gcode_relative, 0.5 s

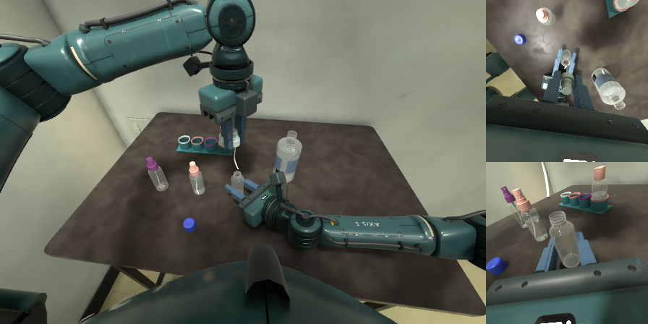R 426 55 35, 63 74 -21, 76 -65 0, 31. L 426 54 190, 0 0 -100, 77 -64 0, 22. Base. Head 5 45. Camera 110 7 441, 70 6 -71, 9 -100 0

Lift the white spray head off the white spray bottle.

T1 G91 G1 X0.0 Y0.0 Z0.0 A0.0 B0.0 C0.0 S50.5
T2 G91 G1 X0.0 Y0.0 Z0.0 A0.0 B0.0 C0.0 S0.3
